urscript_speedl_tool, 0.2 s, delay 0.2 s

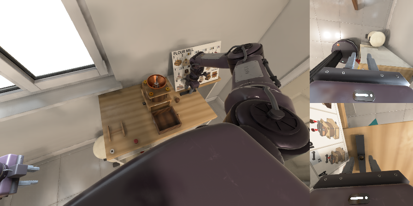R 267 677 576, 0 100 0, 34 0 -94, 44. L -453 500 5, 0 100 0, -39 -1 92, 35. Base. Head -33 56. Camera 712, 0 83 56, 100 0 0

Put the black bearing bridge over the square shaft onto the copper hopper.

speedl(in_tool([0.003, 0.000, 0.018, 0.00, 0.00, 0.00]), a=5) # right
rq_move(152) # right
speedl(in_tool([0.000, 0.000, 0.000, 0.00, 0.00, 0.00]), a=5) # left
rq_move(175) # left
set_base([0.000, 0.000, 0.00])
set_head([0.00, 0.00])
